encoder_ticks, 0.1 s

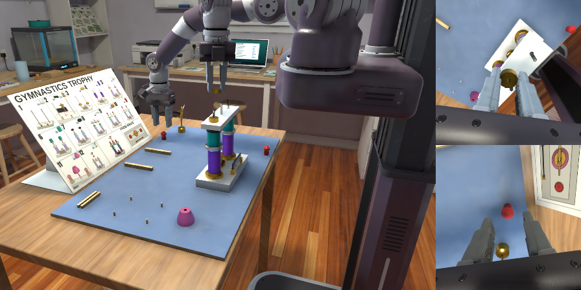R joints 0 92 -10 52 0 46 91, 602 -187 75, 0 0 -100, 100 -1 0, 42. L joints -39 19 28 105 -1 28 157, 333 -31 265, 1 1 -100, -89 -45 -1, 25. Torso joints 806. Base. Camera 41 790 471, 30 -86 -40, -94 -33 0
2045,3091,1939,2635,2048,2576,3081,42,1599,2262,2369,3243,2031,2365,3838,25,806,0,0,2048

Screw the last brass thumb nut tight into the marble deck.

2045,3092,1939,2634,2048,2577,3081,42,1542,2279,2367,3226,2044,2367,3885,0,806,0,0,2048
